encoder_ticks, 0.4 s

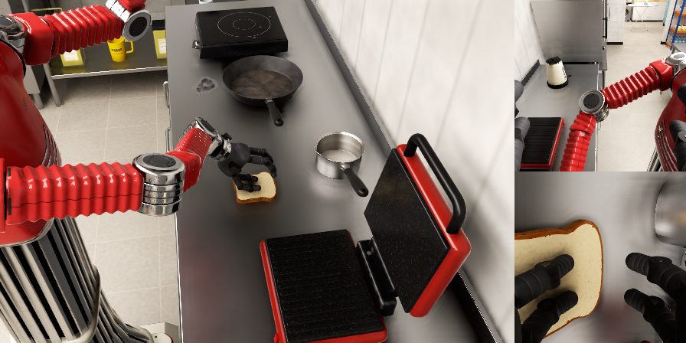R joints 74 -10 -110 64 -147 65 -84, 600 148 943, 70 4 -71, 71 5 70, 44, tips 18 -30 147, 18 30 147, -18 30 147, -18 -29 146. L joints 68 42 -1 115 -53 87 -95, 325 169 1534, 0 -97 -24, -100 0 -3, 126, tips 18 74 147, 18 -74 147, -18 -74 147, -18 74 147. Torso joints 581. Camera 431 -860 1909, 11 72 -68, 99 -15 0
2886,1931,797,2778,374,2787,1092,44,18,-30,147,18,30,147,-18,30,147,-18,-29,146,2826,2523,2033,3360,1450,3032,965,126,18,74,147,18,-74,147,-18,-74,147,-18,74,147,581

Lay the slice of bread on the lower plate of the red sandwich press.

2886,1945,794,2845,356,2811,1108,44,18,-30,147,18,30,147,-18,30,147,-18,-31,147,2828,2522,2032,3359,1450,3033,966,126,18,74,147,18,-74,147,-18,-74,147,-18,74,147,580
